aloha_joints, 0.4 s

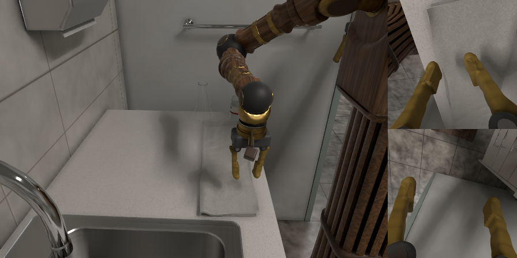R joints 117 2 58 107 110 55 -89, 362 24 257, -1 0 -100, 0 100 0, 100. L joints 48 42 -24 130 -45 91 -3, -87 427 82, 6 2 -100, -15 99 1, 36. Torso joints 645. Camera -712 521 538, 88 6 -47, 6 -100 -1
[0.840, 0.727, -0.418, 2.273, -0.788, 1.586, -0.054, 0.36, 2.035, 0.040, 1.010, 1.875, 1.919, 0.961, -1.551, 1.00, 0.645]

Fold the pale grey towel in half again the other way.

[0.562, 0.711, -0.199, 2.134, -0.722, 1.629, -0.223, 0.36, 2.035, 0.040, 1.009, 1.874, 1.918, 0.961, -1.551, 1.00, 0.645]
